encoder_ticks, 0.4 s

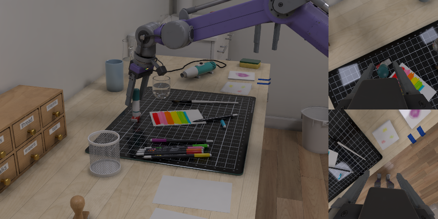R joints -23 32 92 -3 83 23, 534 55 208, 0 0 -100, 0 -100 0, 80. L joints 33 52 103 7 68 -9, 592 573 77, 25 12 -96, 42 -91 0, 56. Torso joints 290. Camera -539 1100 551, 80 -46 -38, -49 -87 1
1788,2411,3099,2014,2992,2309,80,2423,2638,3224,2123,2819,1947,56,290

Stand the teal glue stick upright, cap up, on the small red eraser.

1788,2411,3099,2014,2992,2309,80,2427,2589,3190,2125,2820,1943,56,290
